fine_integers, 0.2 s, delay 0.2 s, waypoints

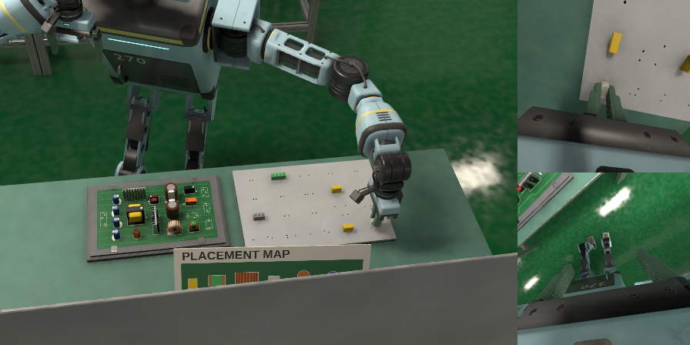R 270 -129 1149, 0 0 -100, 0 -100 0, 110. L 431 713 899, 0 0 -100, -93 -36 0, 11. Base. Camera 1500 529 2267, -64 -8 -76, -19 98 6
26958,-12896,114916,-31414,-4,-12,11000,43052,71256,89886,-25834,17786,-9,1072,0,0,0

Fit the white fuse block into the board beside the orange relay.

26946,-12909,114916,-31407,-10,-17,11000,43615,68663,92045,-26658,16526,-5,38,19,49,-3
